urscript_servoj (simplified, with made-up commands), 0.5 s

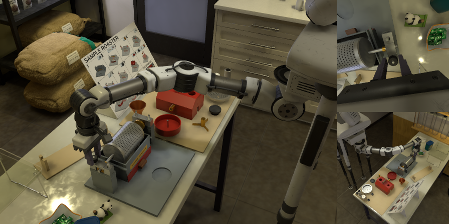R joints -17 100 -89 56 -82 95 -113, 703 475 144, 0 1 -100, -12 99 1, 31. Torso joints 686. Base. Camera 73 991 947, 43 -66 -62, -84 -55 0
servoj([-0.3037, 1.7380, -1.5611, 0.9732, -1.4362, 1.6630, -1.9743])
rq_move(184)
set_torso([0.686])
set_base([0.000, 0.000, 0.0000])

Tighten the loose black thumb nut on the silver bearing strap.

servoj([-0.3068, 1.7299, -1.5442, 0.9650, -1.4491, 1.6771, -2.6001])
rq_move(250)
